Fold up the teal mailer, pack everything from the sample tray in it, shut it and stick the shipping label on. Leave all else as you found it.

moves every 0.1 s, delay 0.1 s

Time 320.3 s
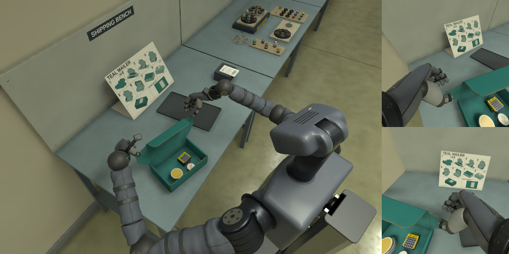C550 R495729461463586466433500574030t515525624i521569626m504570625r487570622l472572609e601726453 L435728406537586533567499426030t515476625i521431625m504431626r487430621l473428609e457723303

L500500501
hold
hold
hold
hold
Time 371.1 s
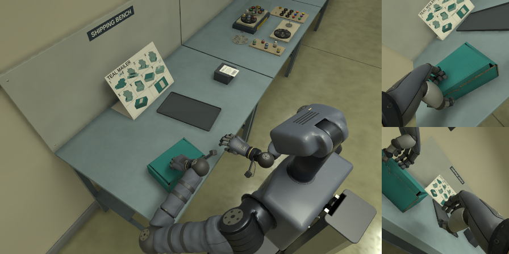C550 R537761431452571552435432533024t515527624i521566625m504566625r487567622l473569609e635725452 L487764400496600504569505428058t515488624i521416626m503413626r487418622l473419609e462731313

L502508498497500497500
Lm501503500
L500491500
L500481500
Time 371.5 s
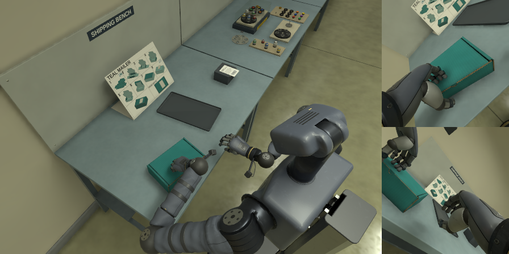C550 R537761431452571552435432533024t515527624i521566625m504566625r487567622l473569609e635725452 L488765399500600500569500427060t515490624i521415626m504413626r487417622l473418609e462731314

L499485500t500501500m500502500r500498500l500496500
hold
Ll500497500
hold
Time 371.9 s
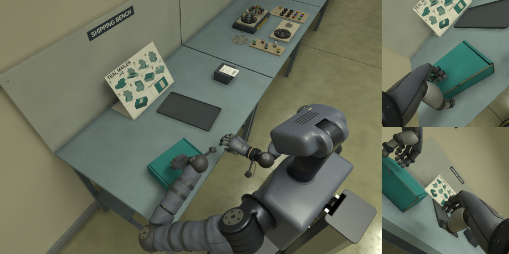C550 R537761431452571552435432533024t515527624i521566625m504566625r487567622l473569609e635725452 L488761399500600500569500427060t515490624i521415626m504415626r487415622l472413609e462730315

hold
L500499500t500499500m500501500r500501500
L497496501t500495500i500504500m500505500r500505500l500504500
L493493501m500505500
L489490502500502500500t500495500i500504500m500505500r500505500l500504500
L487489502500504500500t500496500i500505500m500506500r500505500l500504500
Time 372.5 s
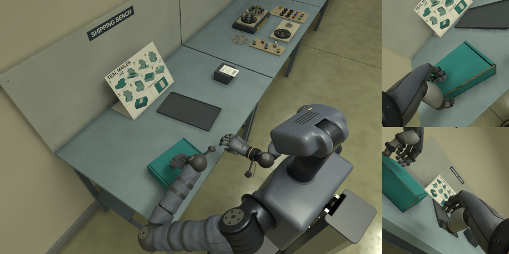C550 R537761431452571552435432533024t515527624i521566625m504566625r487567622l473569609e635725452 L486758400500600500568500427051t515486624i521419626m504420626r487420622l473417609e461728314

L485490503501509500500t500496500i500505500m500506500r500505500
L484493505502513500500t500496500i500505500m500506500r500506500l500504500e491485483
L483496505502515501500t500496500i500506500m500506500r500506500l500503500
L483497506502516501500t500496500i500506500m500506500r500506500l500504500
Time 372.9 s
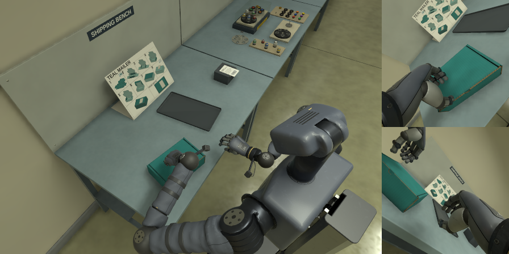C550 R537760431452571552435432533024t515527624i521566625m504566625r487567622l473569609e635725452 L479755402499600502557502418040t515481624i521425626m504427626r487426622l473422610e457722308

L483498506503516501500t500496500i500506500m500506500r500506500l500503500
L483500506503515501500t500496500i500506500m500506500r500506500l500504500
L482501507503515501500t500496500i500506500m500506500r500506500l500504500
L482501507502515501500t500495500i500506500m500506500r500506500l500504500
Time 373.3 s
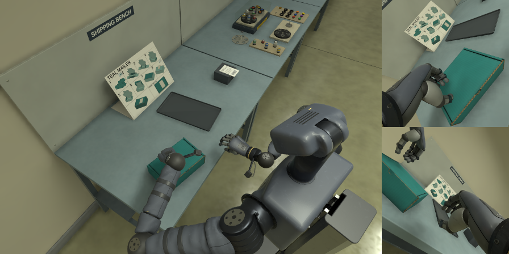C550 R537761431452571552435432533024t515527624i521566625m504566625r487567622l473569609e635725452 L472754405499600505535505406027t515477624i521433626m504435626r487434622l473427609e455719302

L483501506502515501500t500495500i500506500m500506500r500506500l500504500
L483501507503515500500t500495500i500506500m500506500r500506499l500505500
L483501507503515500500t500495500i500506500m500506500r500506499l500505500
L483501506502516501500t500495500i500506500m500506500r500506500l500505500
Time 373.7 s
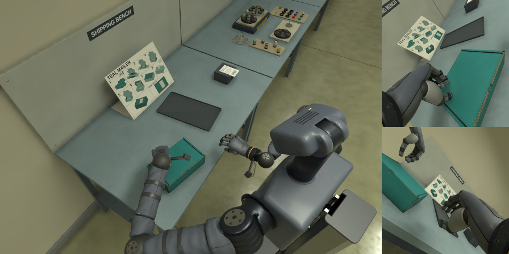C550 R537761431452571552435432533024t515527624i521566625m504566625r487567622l473569609e635725452 L464755408500600509512509401014t515471625i521440626m504443626r487442622l473432610e454716301

L483501507502516501500t500495500i500507500m500506500r500505500l500506500
L483500507503514501500t500495500i500507500r500505500l500506500
L486500506502509501500t500495500m500502499l500506500
L490500504t500495500l500506500
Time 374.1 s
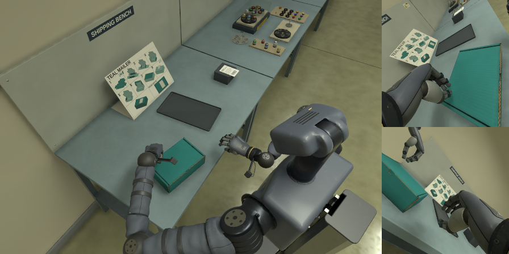C550 R537761431452571552435432533024t515527624i521566625m504566625r487567622l473569609e635725452 L457755411501599512490512401001t515465625i521448626m504449626r487448622l472440610e454714303

Lt500494500l500506500
L499500500t500494500
Lt501489496i500504498m500502499
Lt500496498i500501499m500501500
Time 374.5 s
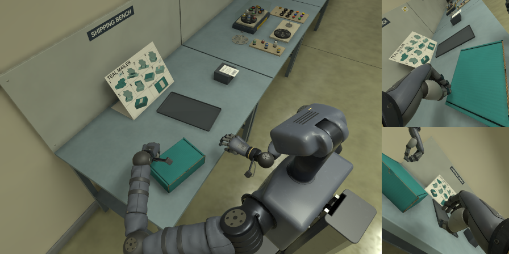C550 R537761431452571552435432533024t515527624i521566625m504566625r487567622l473569609e635725452 L455755412500599512489512401000t515460625i521450626m504450625r487449622l472446610e454714303

hold
hold
Lt501495499
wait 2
Lt501496499
Li500499500 B500500498
Lt501497499 B500500490
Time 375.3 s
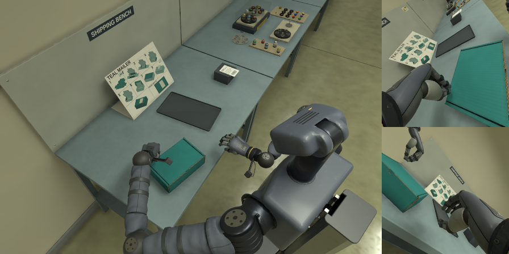C550 R537761431452571552435432533024t515527624i521566625m504566625r487567622l473569609e635725452 L455755412500599512489512401000t514461625i521452625m504451625r487449622l472447610e454715303

B500500477
R501500501 L501500501 B500500463
L502500502t501496498 B500500452
R502500501 B500500443
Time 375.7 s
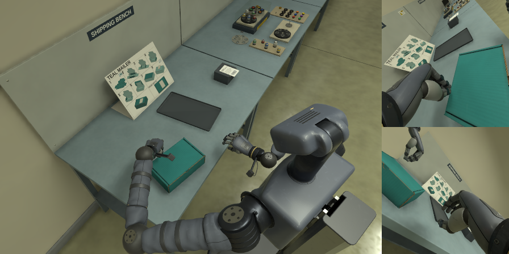C550 R546761435456571555438432539024t515527624i521566625m504566625r487567622l473569609e648725446 L462755422502599512481512403000t514461625i521452625m504451625r487449622l472447610e452715317

Lt501495498 B500500435
L501499500500501500500 B500500429
B500500426
B500500426
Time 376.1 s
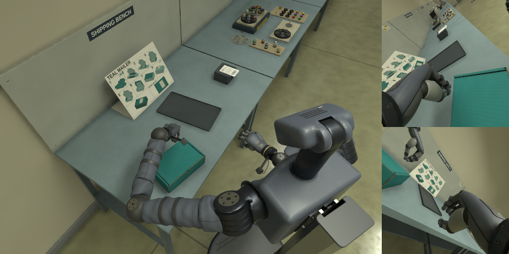C550 R568761441468571563447432550024t515527624i521566625m504566625r487567622l473569609e671725430 L483755446504599512461512409000t514461624i521452625m504451625r487449622l472447610e452715346

B500500428
L500500500 B500500432
B500500438
B500500447
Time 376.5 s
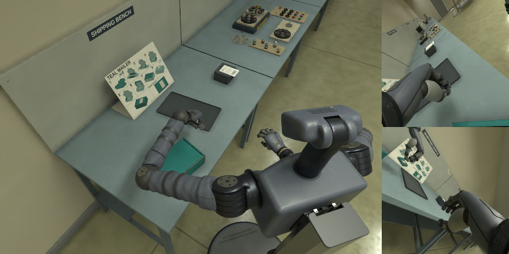C550 R592761442483571568459432561024t515527624i521566625m504566625r487567622l473569609e689725410 L511755465507599510442512419000t514461624i521452625m504451625r487449622l472447610e458715373

B500500458
L499500499 B500500470
L498500499t500496499 B500500483
R498500500 L497500499500499500500 B502500494
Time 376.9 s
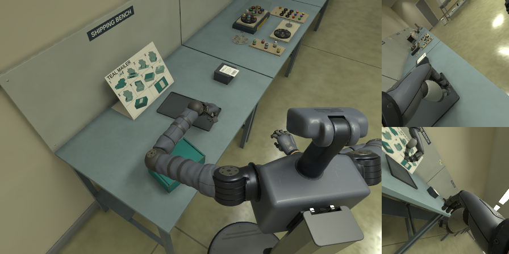C550 R605761440491571570467432565024t515527624i521566625m504566625r487567622l473569609e696725399 L527755472508599509433512427000t514461624i521452625m504451625r487449622l472447610e462715386

B510500500
B523500502
B536500502
B547500501
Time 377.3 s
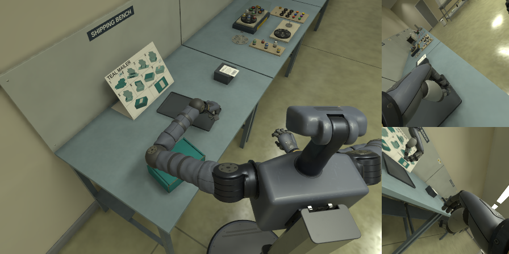C550 R604760446491570570467431565024t515527624i521566625m504566625r487566622l473569609e695725408 L526754478507599510433512427000t514461624i521452625m504451625r487449622l472447610e461715395

B555500501
B560500501
Li501498500 B561500502
B558500501
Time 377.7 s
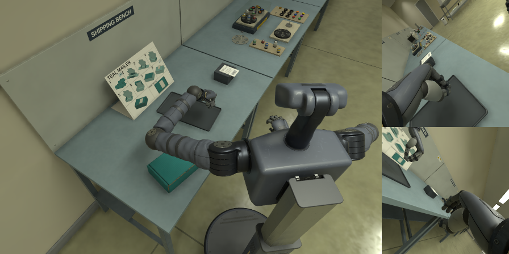C550 R601761471491571570467432565024t515527624i521566625m504566625r487566622l473569609e692725434 L523755504507599510433512426000t514461624i521452625m504451625r487449622l472447610e458715420

B552500501
B543500501
B532500501
B518500500
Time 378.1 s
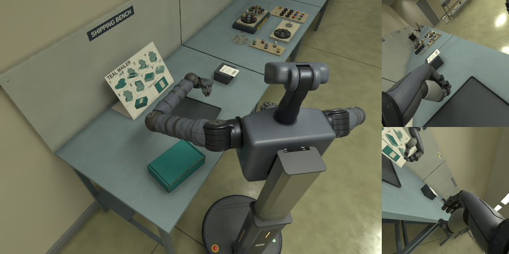C550 R598761493491571570467432565024t515527624i521566625m504566625r487566622l473569609e690725453 L520756526507599509434512426000t514461624i522452625m504451625r487449622l472447610e456715439

B506500502
B500500511
B499500526
R499499500 B500500541
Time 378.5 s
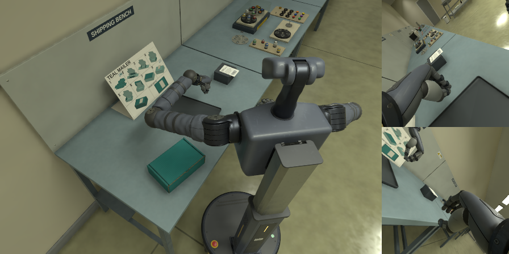C550 R596761496489571570465431564024t515527624i521566625m504566625r487566622l473569609e687725459 L517755526507599510435512425000t514461624i522452625m504451625r487449622l472447610e453715435

R497500502 L497501501 B500500553
R497500501500499500500 L497501500 B500500563
B500500568
B500500570
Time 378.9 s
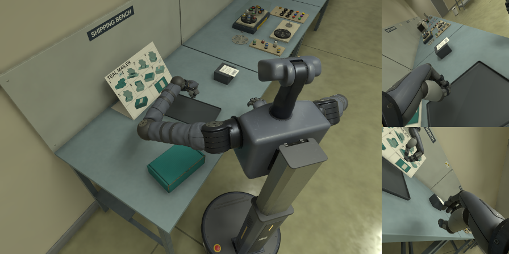C550 R576761498477571567454432557024t515527624i521566625m504566625r487566622l473569609e672725478 L493756514505599511449512415000t514461624i522452625m504451625r487449622l472447610e446714411

B500500568
B500500563
B500500554
Li500499500 B500500542
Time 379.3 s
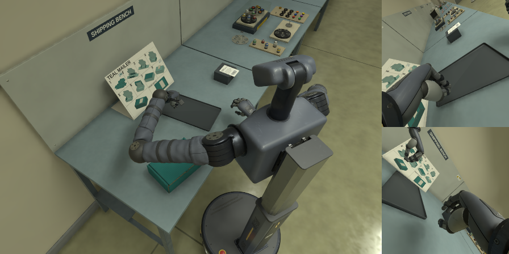C550 R554761495464571561444432546024t515527624i521566625m504566625r487566622l473569609e652725494 L469755494503599512468512406000t514461624i522452625m504451625r487449622l472447610e444714386

B500500528
R502500500 L502500501 B500500513
R502500501 L502500502
hold
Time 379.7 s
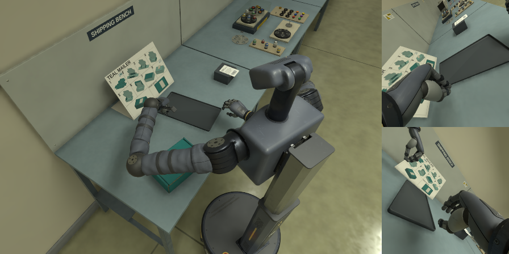C550 R546760492460571558441432542024t515527624i521566625m504566625r487566622l473569609e647725498 L462755486503599512474512404000t514461624i521452625m504451625r487449622l472447610e445715379

hold
R500500500500501500500
hold
hold
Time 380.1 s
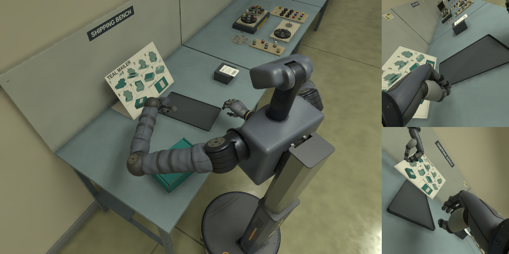C550 R547760493460571558441432543024t515527624i521566625m504566625r487566622l473569609e647725498 L462755486502599512474512404000t514461624i521452625m504451625r487449622l472447610e445715379

hold
Re503503497
Re509509490 Li500498500
Re514514483
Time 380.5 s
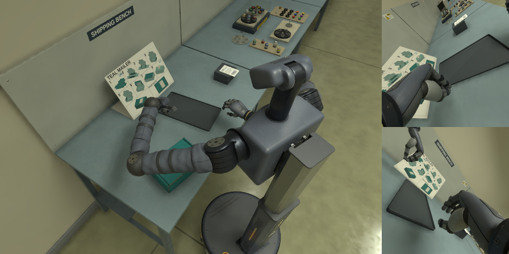C550 R547761493460571558441432543024t515527624i521566625m504566625r487566622l473569609e648727496 L462755486502599512474512404000t514461624i521452625m504451625r487449622l472447610e445715379

Re515516480
Re514516479
Re513515479
Re512515477
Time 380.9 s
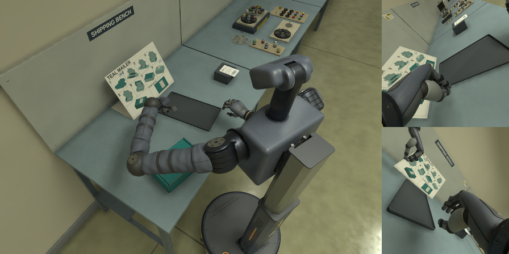C550 R547761493460571558441432543024t515527624i521566625m504566625r487566622l473569609e655734487 L462755486502599512474512404000t514461624i521452625m504451625r487449622l472447610e445715379

Re511516476
Re510516475
Re509516474
Re508515472
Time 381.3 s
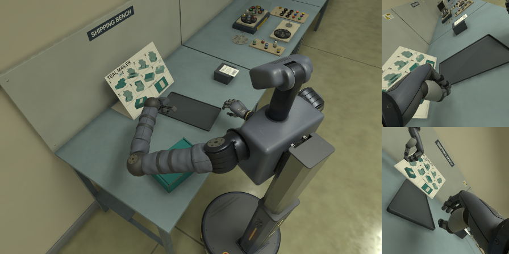C550 R547761493460571558441432543024t515527624i521566625m504566625r487566622l473569609e659741476 L462755486502599512474512404000t514461624i521452625m504451625r487449622l472447610e445715379

Re507515470
Re506515468
Re504516466
Re502515465
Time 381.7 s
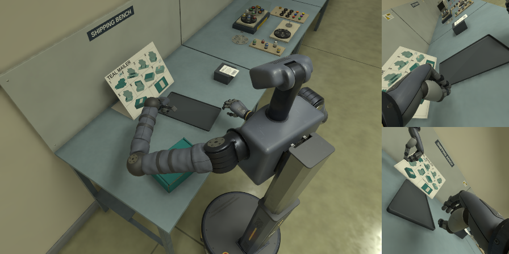C550 R547761493460571558441432543024t515527624i521566625m504566625r487566622l473569609e661747462 L462755486502599512474512404000t514461624i521452625m504451625r487449622l472447610e445715379

Re500514464
Re498514462
Re496513461
R502499504t500501500i500499500r500498500l500498500e497509469
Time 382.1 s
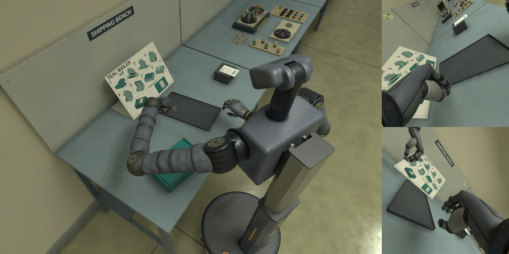C550 R547761493460571558441432543024t515527624i521566625m504566625r487566622l473569609e660753446 L462755486502599512474512404000t514461624i521452625m504451625r487449622l472447610e445715379

R507497515500499501500t500508498i500496499m500498499e505498492
R514496528500498503500t500502500i500499500m500499500e515487514
R520494542501497505500t500509498i500496499m500498499e523478524
R524493549501496506500t501514496i500492498m500496499e524474522
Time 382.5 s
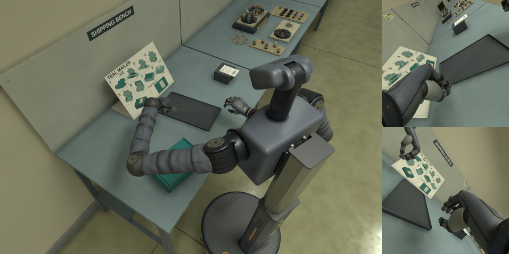C550 R551759502457570557442430541018t515531624i521564625m504565625r487565622l473567609e666749449 L462755486502599512474512404000t514461624i521452625m504451625r487449622l472447610e445715379

R525492550501495507500t500498500i500501500m500500501e520477515
R525492550501495507500t499491502i500504501m500501501e513485508
R525492550501496507500e506493504
R525493550501496507500
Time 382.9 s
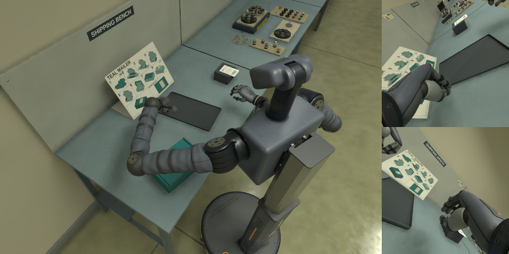C550 R562755524446564555446424536017t515532623i521564625m504564625r487565622l473567609e673741453 L462755486502599512474512404000t514461624i521452625m504451625r487449622l472447610e445715379

R525493551501495507500
R524493551501495508500
R524492550501496507500
R524492550501496507500
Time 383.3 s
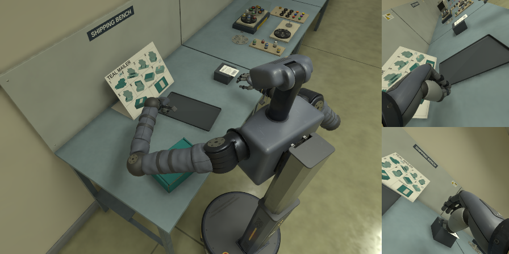C550 R573752546435556551453418531020t514529624i521564625m504564625r487565622l473567609e669743458 L462755486502599512474512404000t514461624i521452625m504451625r487449622l472447610e445715379

R524492550501496506500e482503525
R523494547501497505500 Li501498500
R518495537
R512496525
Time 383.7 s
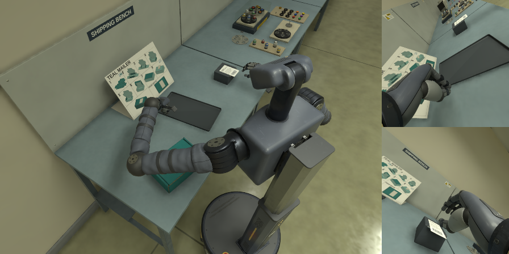C550 R583749567428550548459413528020t514529624i521564625m504564625r487565622l473567609e662743470 L462755486502599512474512404000t514461624i522452625m504451625r487449622l472447610e445715379

R506497512500500500500
hold
hold
hold
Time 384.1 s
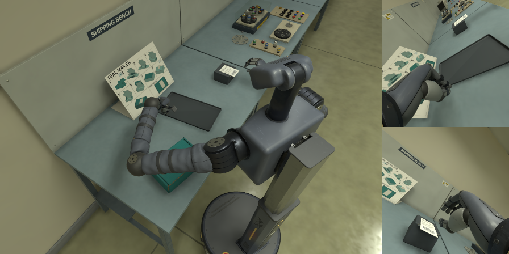C550 R585748572428550548459413528020t514529624i521564625m504564625r487565622l473567609e661742472 L462755486502599512474512404000t514461624i522452625m504451625r487449622l472447610e445715379

hold
hold
R499500499
hold
hold
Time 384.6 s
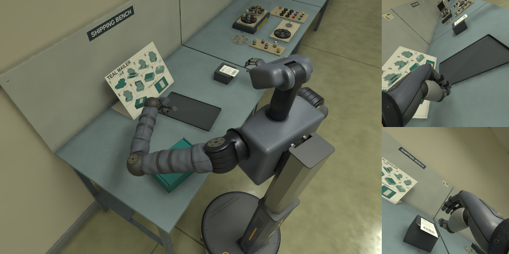C550 R585748571428550548459413528020t514529624i521564625m504564625r487565622l473567609e661742472 L462755486502599512474512404000t514461624i522452625m504451625r487449622l472447610e445715379

Li500498500
hold
R500501500
R500507501
R500515503
R500523506
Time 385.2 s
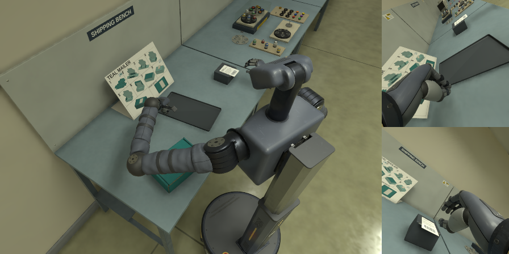C550 R585751572428550548459413528020t514529624i521564625m504564625r487565622l473567609e659743472 L462755486502599512474512404000t514461624i521452625m504451625r487449622l472447610e445715379

R500530508
R499533508
R497533509
R493524511
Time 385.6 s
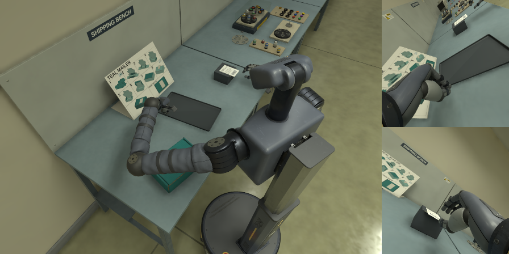C550 R585765576428550548459413528020t514529624i521564625m504564625r487565622l473567609e650748475 L462755486502599512474512404000t514461624i521452625m504451625r487449622l472447610e445715379

R488513511
R483505511
R480502512
R480500513
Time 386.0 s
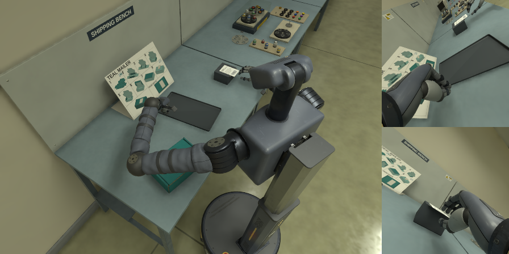C550 R578769581427550548459413528020t514529624i521564625m504564625r487565622l473567609e642748480 L462755486502599512474512404000t514461624i521452625m504451625r487449622l472447610e445715379

R482500512
R488500508
hold
hold
